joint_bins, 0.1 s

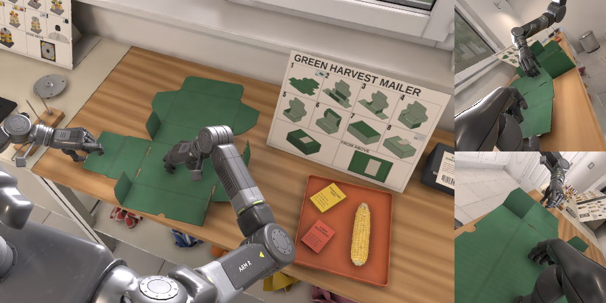R joints 48 25 -52 86 76 -73 -49, 462 -42 776, 1 1 -100, -1 100 1, 70, tips 15 1 124, 21 87 125, 4 87 125, -12 90 122, -27 92 108. L joints 21 59 -34 93 118 -50 -78, 427 246 777, 14 -37 -92, -31 86 -40, 32, tips 15 -14 108, 16 -79 108, 6 -43 74, -10 -40 66, -21 -39 59. Torso joints 267. Base. Camera -32 -372 1728, 53 20 -83, 32 -95 -3

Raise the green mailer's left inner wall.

128 128 128 128 128 128 128 180 128 128 128 128 128 128 128 128 128 128 128 128 128 128 128 125 127 131 126 133 127 123 74 129 128 127 128 128 128 128 128 128 128 128 128 128 128 128 128 128 128 128
